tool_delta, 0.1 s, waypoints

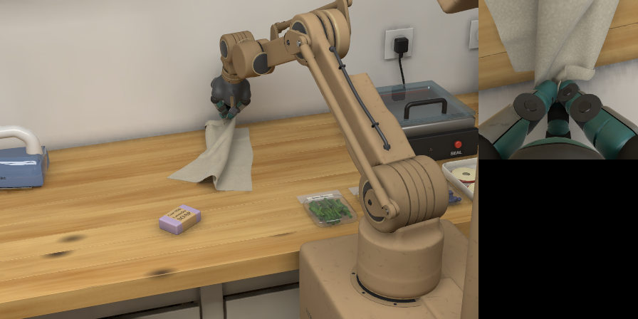R -60 813 1952, -16 92 36, -87 -30 38, 1, tips 0 -11 120, 9 5 120, -10 6 120. Camera 885, -2 44 90, 100 4 0

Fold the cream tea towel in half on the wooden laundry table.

R493489510500499505509t500522482i477486475m525486474
